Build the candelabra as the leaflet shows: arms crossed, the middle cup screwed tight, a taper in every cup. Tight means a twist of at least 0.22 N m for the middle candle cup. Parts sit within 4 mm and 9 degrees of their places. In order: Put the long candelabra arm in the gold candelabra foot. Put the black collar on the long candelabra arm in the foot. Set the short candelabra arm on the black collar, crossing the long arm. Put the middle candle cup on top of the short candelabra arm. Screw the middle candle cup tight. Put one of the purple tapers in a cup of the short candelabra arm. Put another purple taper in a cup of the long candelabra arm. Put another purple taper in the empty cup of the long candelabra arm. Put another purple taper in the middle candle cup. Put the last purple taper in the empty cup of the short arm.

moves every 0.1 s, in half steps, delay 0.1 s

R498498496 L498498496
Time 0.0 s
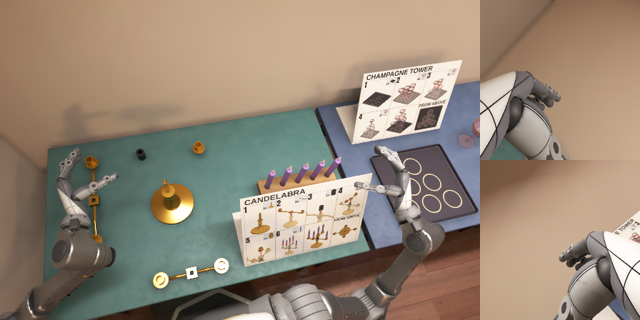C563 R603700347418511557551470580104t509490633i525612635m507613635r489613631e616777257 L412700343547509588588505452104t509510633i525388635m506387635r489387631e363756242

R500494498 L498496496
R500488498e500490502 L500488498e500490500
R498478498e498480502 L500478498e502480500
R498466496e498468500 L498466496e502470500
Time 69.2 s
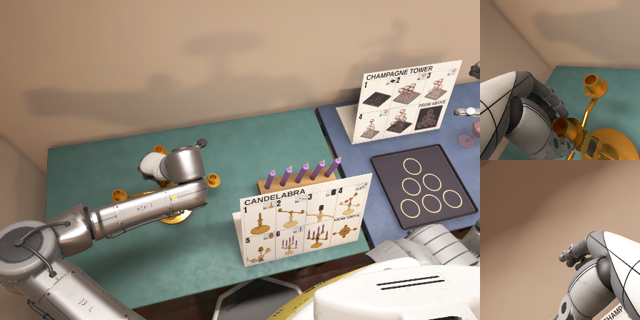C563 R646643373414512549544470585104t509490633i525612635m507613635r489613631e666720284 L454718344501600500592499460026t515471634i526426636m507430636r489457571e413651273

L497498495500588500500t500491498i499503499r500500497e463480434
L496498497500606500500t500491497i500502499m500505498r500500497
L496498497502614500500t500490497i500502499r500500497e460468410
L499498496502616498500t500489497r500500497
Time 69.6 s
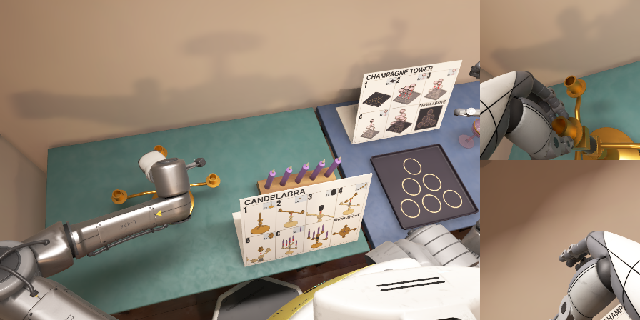C563 R646643373414511549544470585104t509490633i525612635m507613635r489613631e666720284 L454719344500600499549499413022t515468634i525430634m507430635r489456567e405646257

L499498496500614498500t500489497r500499497
L498498498501602496500t500489498i500503500m500506498r500499497
L498496498503580496500t500490498m500507498r500499497e505438495
L498496498503548496500t500495499i500502500m500503499r500500499
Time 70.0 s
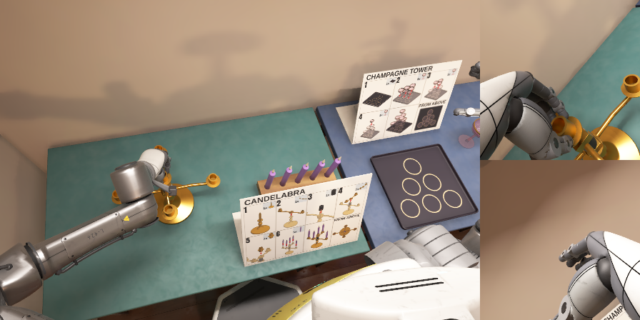C563 R646643373414511549544470585104t509490633i525612635m507613635r489613631e666720284 L454719344499600499475499403022t516468634i526430635m507430635r489455563e403636250

L500496500502518498500t500500499i500500499m500501500r500501502
L500498498500488500500i500499500m500499500
L501498496500464500500t500500499i500498500
L499500496500438500500m500498500
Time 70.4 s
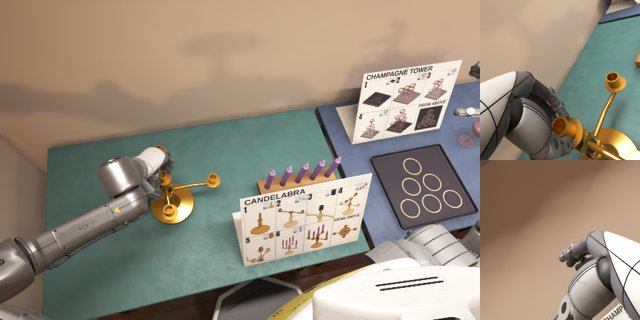C563 R646643373414511549544470585104t509490633i525612635m507613635r489613631e666720284 L454718344500600499465499406024t515470634i526429634m507429635r489456564e403634250

L500500498500410500500t500501500i500498500e498556516
L500498498502390500500t499503501i500497500m500497500
L500498500502384502500e524544572
L500500500502384502500t500499501i500502501m500504500r500500507
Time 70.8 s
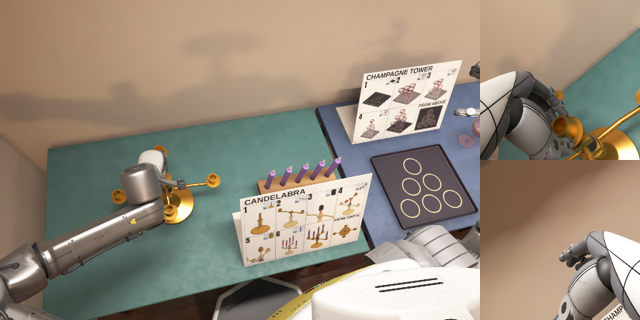C563 R646643373414512549544470585104t509490633i525612635m507613635r489613631e666720284 L454718344501600499523499403027t515470633i526426635m507427635r489456565e403645253

L502498500500384502500t501496500m500505500e548524604
L503496496499400504500t501495500i500504500m500505500
L501496496497430504500t500500499i500506500m500504500
L499498496497470504500t500497499i500502499m500501499
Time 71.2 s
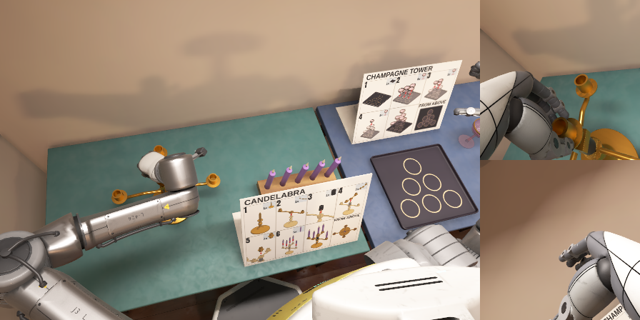C563 R646643373414512549544470585104t509490633i525612635m507613635r489613631e667720284 L454718344501600501586499448025t515470634i526428636m507430635r489456571e411651270

L499500496498514502500t501492498i499503499m500504498r500500498
L499500496500556502500t501488498i499503499m500504498r500500497e479482465
L499498496500590500500t501490498m500503499r500500497
L499498496500608500500t501490498m500504499r500500497
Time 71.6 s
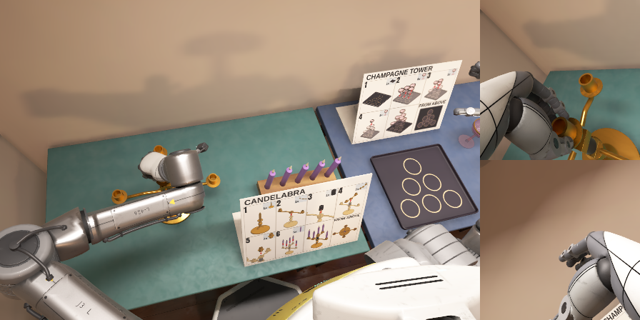C563 R646643373414512549544470585104t509490633i525612635m507613635r489613631e667720284 L454718344500600500583500445022t515469634i525430635m507431635r489456570e411651270

L497498495500614498500t500490497i499505498m500505498r500500497e461472408
L498498498502614498500t500489497r500500497
L498500498502616498500t500490497r500499497
L499498496500602498500t500489497r500499497e493442467
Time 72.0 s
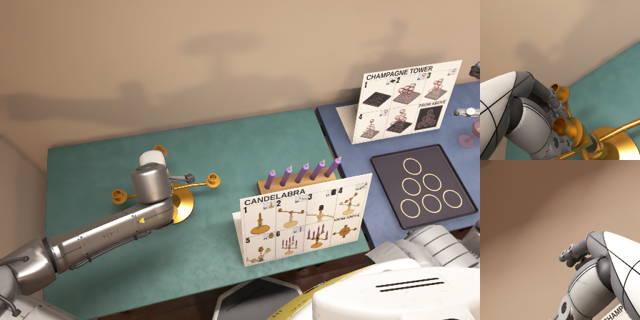C563 R646643373414511549544470585104t509490633i525612635m507613635r489613631e666720284 L454719344499600499510499400021t516468634i525431635m507431635r489456566e403643251

L499498496501580496500t500489497r500499497
L498498498503550496500t500490497r500499497
L500496498502522498500t500490497
Lt500490497r500499498
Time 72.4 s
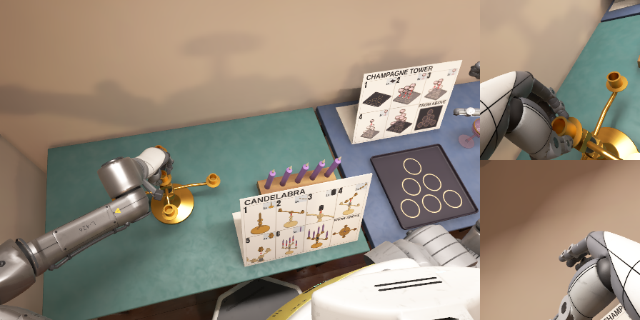C563 R646643373414512549544470585104t509490633i525612635m507613635r489613631e667720284 L454719344500600500461500408021t516468634i525430635m507431635r489455562e404634250

Lt500490497r500499499
Lt500490497
Lt500490497
Lt499490497
L502498498t499490497i500505499
Lt499490497
Lt499489497
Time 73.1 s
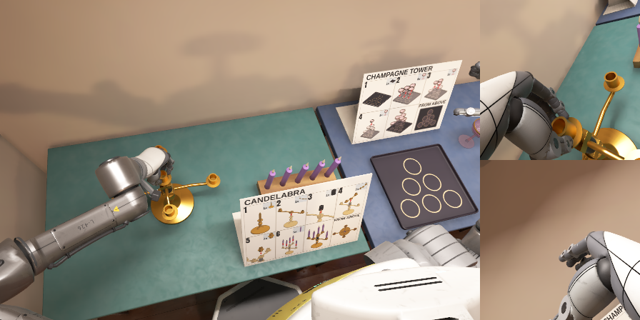C563 R646643373414512549544470585104t509490633i525612635m507613635r489613631e667720284 L454719344500600500461500408021t516468633i526431635m506431635r489454560e404634250

Lt499489497i499504499
Lt499489497
Lt499492498i499503499m500504499
L500496498500498500500t500497500i500501500m500501500
L500498498500492500500t500501500i501500500m500499500
L500498498500474500500i500499500
L501500496500452500500i500499500m500499500e494538497
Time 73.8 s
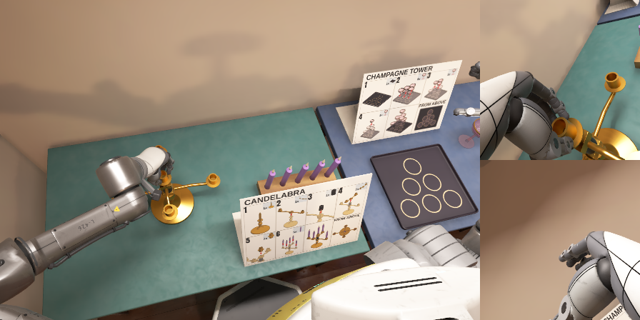C563 R646643373414512549544470585104t509490633i525612635m507613635r489613631e667720284 L454718344500600499463499407023t515470634i526431635m506431635r489454560e403634250

L501500496500422500500t500500499i500498500m500499500
L500500498502398500500t500502500i500497500m500497500
L500500498502386500500t499504500i500496500m500495500e518552557
L500498498502386502500t500501501i500501501m500499500r500503511
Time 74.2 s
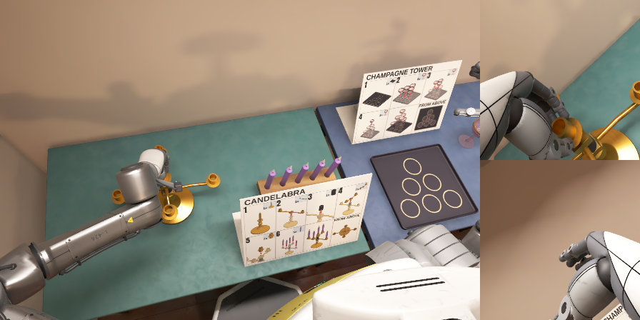C563 R646643373414511549544470585104t509490633i525612635m507613635r489613631e666720284 L454718344501600499513499401026t515471633i526428635m507429635r489454560e403644252

L500498500500384502500t501496501i500503501m500499501e541526595
L502498498500390502500t501496500i500504500
L503498496497414504500t501495500i500505500m500499500
L501500496497448504500t500497499i499502499m500502499e531508553
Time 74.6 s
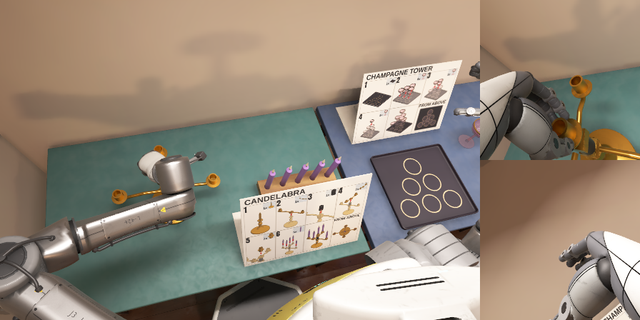C563 R646643373414512549544470585104t509490633i525612635m507613635r489613631e666720284 L455718345502600501581499442026t515471634i526430636m507426636r489457571e410651268

L499498496497494504500t500493499i499504499m500504499r500500499
L497498495498536502500t501489497i499506498m500506498r500500497
L497498493500574500500t501487496m500505498
L497498493500600500500t501487496i499507498m500505498r500500497e459476419
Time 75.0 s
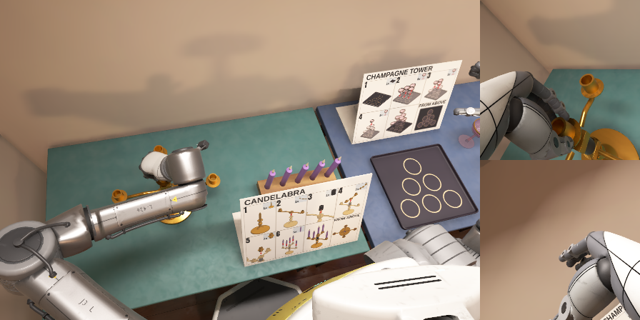C563 R646643373414512549544470585104t509490633i525612635m507613635r489613631e667720284 L455718345500600500587500450022t515469634i526431635m506429635r489457570e412651272

L497498495500612500500t501488497r500500497
L497498495500614500500t501488497r500500497e464466414
L497498495502614498500t501488497r500500497
L496498497502612498500t500488497r500499497
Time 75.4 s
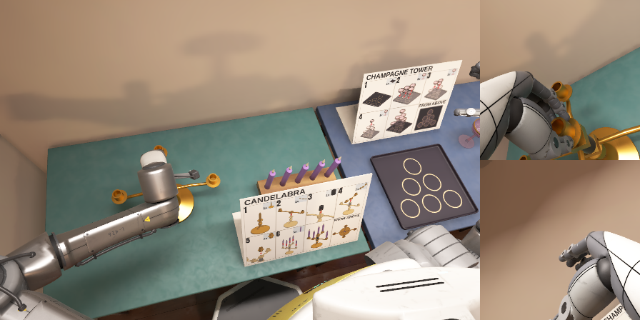C563 R646643373414511549544470584104t509490633i525612635m507613635r489613631e667720284 L455719344499600499520499402021t516468634i526432635m506429634r489457566e403644252

L496498497503592496500t500488497r500499497e500440484
L496498499503566496500t500491498i499504499m500503499r500500498
Lt500497499i500501500m500501500r500501501
L498498500502504500500t500500499i500499500m500499500r500501502
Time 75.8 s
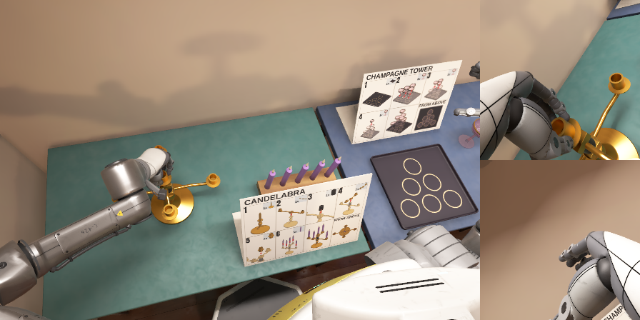C563 R646643373414511549544470585104t509490633i525612635m507613635r489613631e666720284 L455719344500600500463500407021t515469634i526433635m506430634r489456563e404634251

L496498499500476500500t500500499
L496500497500452500500i500499500m500498500
L498500498500424500500t500499500i500499500m500498500
L500498498502400500500t500502500i500497500m500496500e508556531
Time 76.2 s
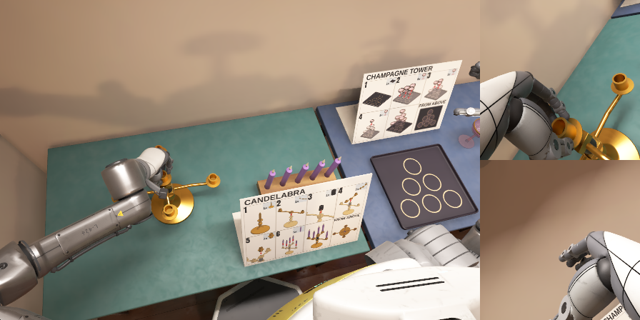C563 R646643373414512549544470585104t509490633i525612635m507613635r489613631e666720284 L454719344500600499485499401025t515471633i526431635m506428634r489457565e403642250

L500498498502388500500t499505501i500493500m500496501r500500502
L502498498502384502500t500500501i499499500m500500501r500500507e531536581
L502498498500384502500t501496501i499500500m500503501
L502498498498390502500t501494500i499500500m500505500e549526598
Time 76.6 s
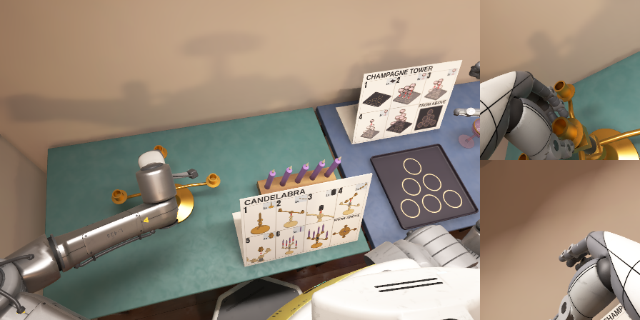C563 R646643373414512549544470585104t509490633i525612635m507613635r489613631e667720284 L454718344502600501561500420031t515473634i526426635m506425635r489457569e408650264

L501500496497416504500t501494500i500498500m500505500
L501498496497448504500t500499500m500505500
L501500496497494504500t501494498i500503499m500501499r500500499e510498516
Re499502504 L499500496500536502500t501490497i500506499m500503498r500500497
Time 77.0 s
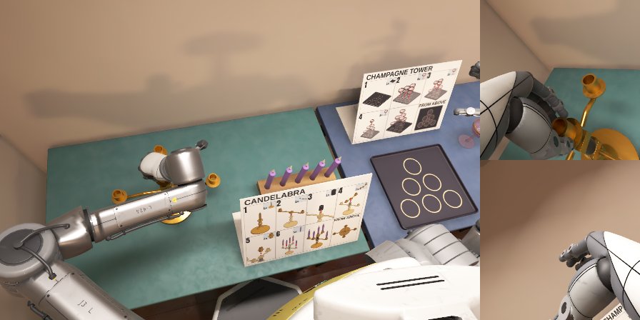C563 R646643373414512549544470585104t509490633i525612635m507613635r489613631e666720284 L455718344501600501592499460026t515470635i525426635m506429636r489457571e413653273

L499500496500574500500t501486496i500507499m500505497e467480445
L497498495500600500500t501487496r500500497
L496496497500612500500t501487497r500500497e456472411
L496498497500614498500t501488497r500500497
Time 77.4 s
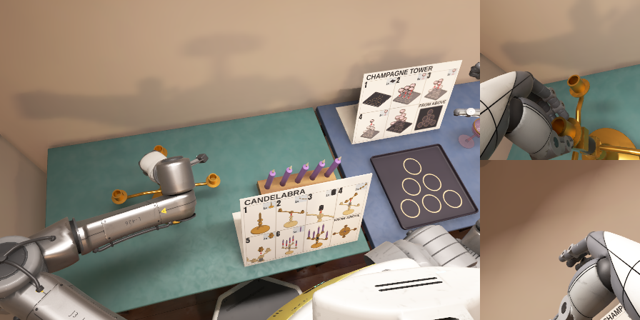C563 R646643373414511549544470585104t509490633i525612635m507613635r489613631e667720284 L455719344500600499557500418022t516468634i526430635m506430635r489457568e406648259

L498498498500616498500t501488497i499503499r500500497e476458430
L498498498502612498500t501488496r500499497
L498498498503592496500t501488497r500499497e500438484
L498498500503566496500t500491498i500502500m500504499r500500498
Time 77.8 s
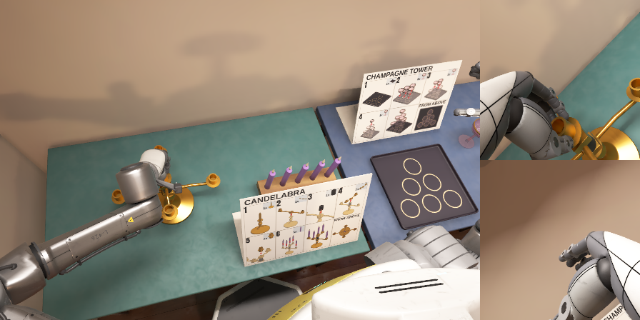C563 R646643373414511549544470585104t509490633i525612635m507613635r489613631e666720284 L455719344499600499481499402022t516468634i525430635m506430634r489456564e403638250

Lt500497500i500501500m500501500r500501501
L500496500502504498500t500499500i500499500m500499500r500501502
L498498498500476500500t500499500
L498500498500452500500t500500499i500498500m500498500
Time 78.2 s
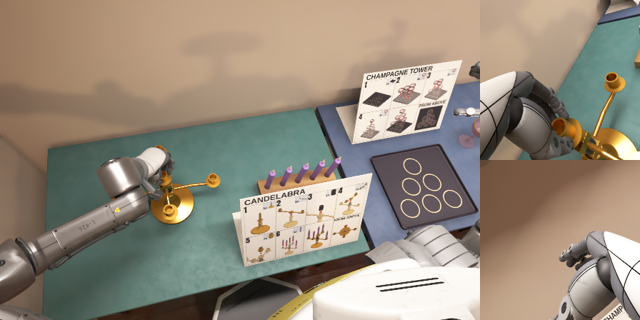C563 R646643373414511549544470585104t509490633i525612635m507613635r489613631e666720284 L455718344500600500465500406024t515470635i525430635m506429635r489457564e403636250

L500500498500422500500i500498500
L500500498500400500500t500502499i500497500m500497500e506556531
L500498498502388500500t499504500i500497500m500497500
L502498498502386502500t500499501i500500501m500501501r500500507e531534583
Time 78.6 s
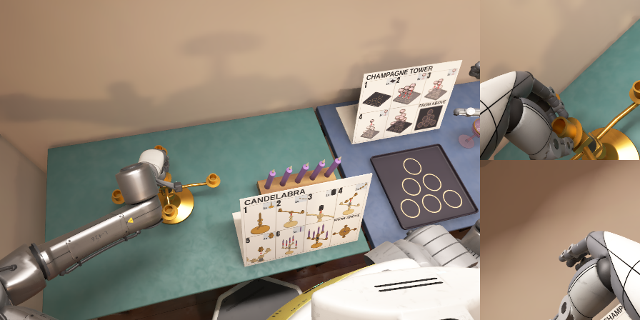C563 R646643373414512549544470585104t509490633i525612635m507613635r489613631e666720284 L454719344501600499513499401027t515471634i525428635m506427635r489457565e403645252

L502498498500384502500t501497501i500503501m500504501
L502498498500388502500t501495500e551526600
L502498498497414504500t501495500i500506500m500505500
L501498496497448504500t500496499i500502499m500502499
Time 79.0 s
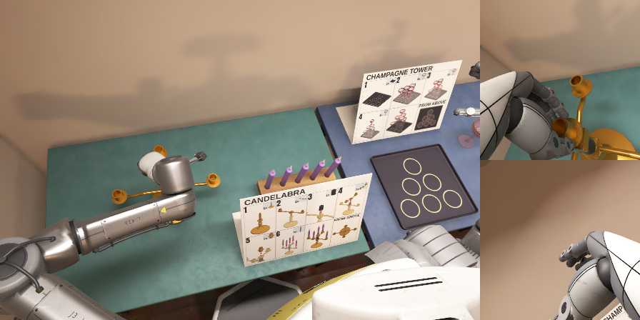C563 R646643373414512549544470585104t509490633i525612635m507613635r489613631e667720284 L454718345502600501581499442025t515471635i525429636m506429636r489457571e410652268

L499500494498494502500t501492498i500503499m500504498r500499498
L499500496500536502500t501487496i499504498m500507496r500500497e487484480
L499500496500574502500t501487496r500500497
L499498496500600500500t501487497i499505499m500507498r500500497
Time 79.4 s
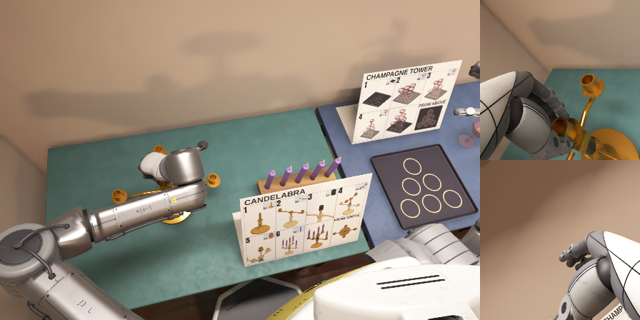C563 R646643373414512549544470585104t509490633i525612635m507613635r489613631e666720284 L455719345500600500584500445021t515468634i525431635m506430635r489456569e410651268

L499498496500614500500t501487497r500500497e456474409
L498498498500616498500t501488497r500500497
L498500498500614498500t501487497r500499497
L498500498500612498500t501487497r500499497e488446456
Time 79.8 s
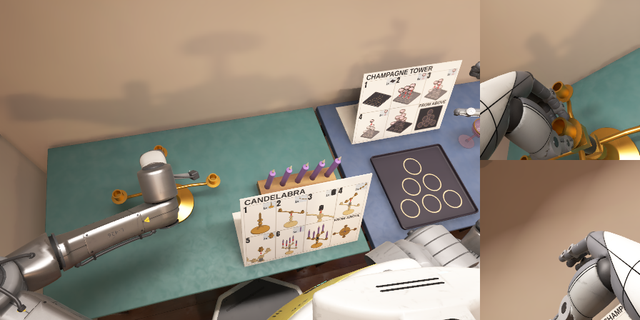C563 R646643373414511549544470585104t509490633i525612635m507613635r489613631e666720284 L455719344500600499520499402021t515468634i525431635m506430635r489456566e403645252

L498498498502592498500t501487497r500499497
L498498498503566496500t500487497r500499497
L498498498503536496500t500487497
Lt500487497r500499498
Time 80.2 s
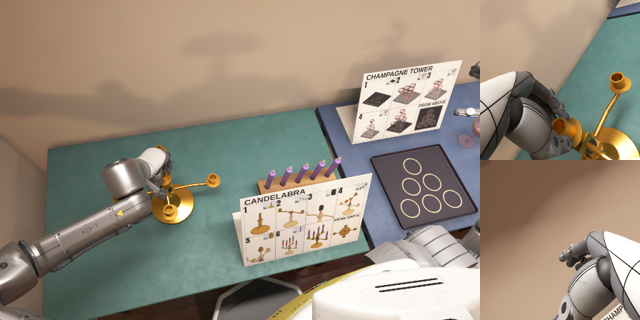C563 R646643373414511549544470585104t509490633i525612635m507613635r489613631e667720284 L455719344499600499465499406021t515468634i525432635m506430635r489455562e403636250

Lt500487496i500504499r500499499
Lt500487496r500499499
Lt500487496
Lt500487496
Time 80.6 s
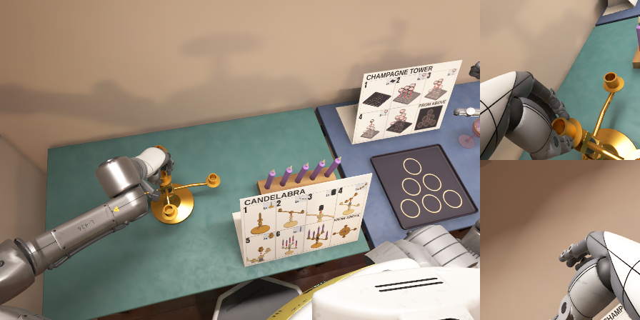C563 R646643373414512549544470585104t509490633i525612635m507613635r489613631e667720284 L454719344500600500460500408021t515468634i526432635m507430635r489454560e403634250

Lt500487497
L500500500t500487497
Lt500487497
Lt500487496
Lt500486496
Lt500486496
Lt500493499i500502500m500503499
L498500500500496500500t500500501i499500500m500501500
L498500498500482500500t500501500i500499500m500499500
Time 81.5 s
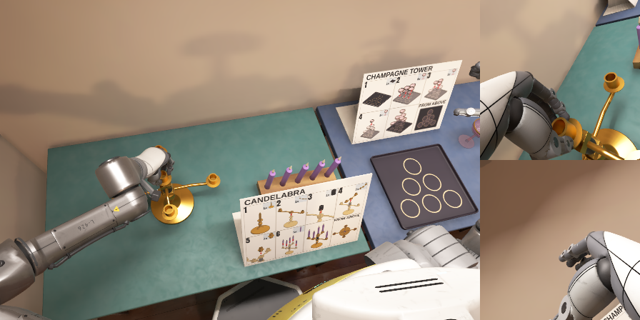C563 R646643373414511549544470585104t509490633i525612635m507613635r489613631e667720284 L454719344500600500461500408022t515470635i526432635m507431635r489453560e403634250

L498502498500464500500
L499502496500438500500t500500499i500498500m500498500e498550502
L501500496500410500500m500498500
L500498498502392500500t499504500i500495500m500495500r500500501e512552544
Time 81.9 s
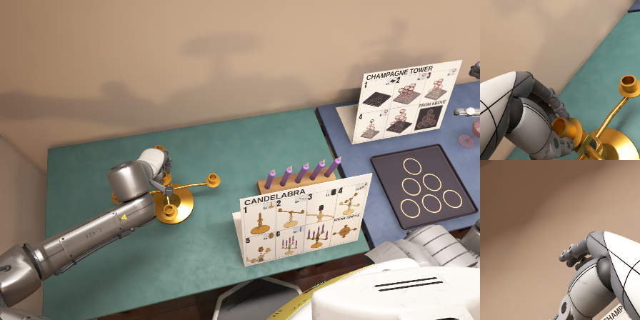C563 R646643373414512549544470585104t509490633i525612635m507613635r489613631e667720284 L454719344500600499493499400025t515471634i526430635m507429636r489453560e402641249

L502498498502384502500t499506500i500494500m500494500r500502505
L502498498500384502500t500499500i500504500m500505500r500503511e538534592
L502500498498384502500t500498500i500505500m500505500
L500498498499400504500t500498500m500506500e548518592
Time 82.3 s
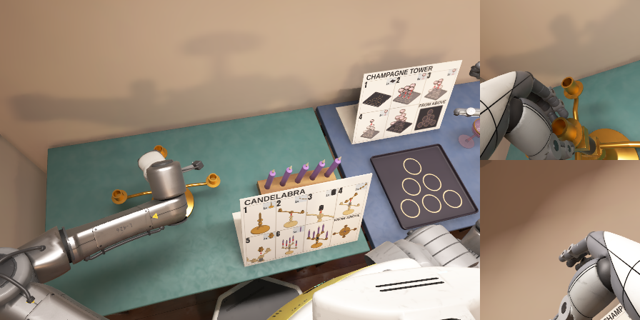C563 R646643373414512549544470585104t509490633i525612635m507613635r489613631e666720284 L454719345502600501575499434027t515473634i526430636m507430636r489457570e409651266

L501500496497428504500t500497500
L501498494497470504500t501493498i500502499m500503498r500500499
L501496494498516502500t501488497i499505498m500505497r500500497
L499498494500558502500t501487496i499506498m500507497
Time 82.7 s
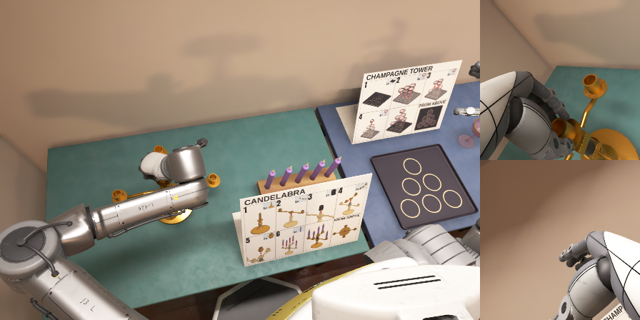C563 R646643374414512549544470585104t509490633i525612635m507613635r489613631e667720284 L455719345501600500591500459023t515470634i526431635m507430635r489456571e413653273

L499498496500590500500t501489498r500500497e463478432
L499498496500606500500t500489498r500500497
L497498495500614500500t500489498r500500497
L499498496502616498500t500489497r500499497e471462419
